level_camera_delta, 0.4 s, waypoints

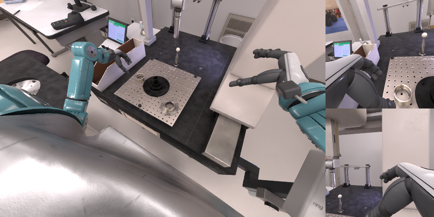R 249 220 267, -39 58 71, 63 -40 67, 96, tips 15 -12 123, 21 106 124, 4 106 125. L -197 413 518, 48 88 5, 3 4 -100, 66, tips 15 -6 125, 21 -89 126, 4 -86 126. Camera 547, 0 86 50, 100 0 0

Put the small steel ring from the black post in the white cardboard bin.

L523523500497483487515t500507500i500494500m500491499
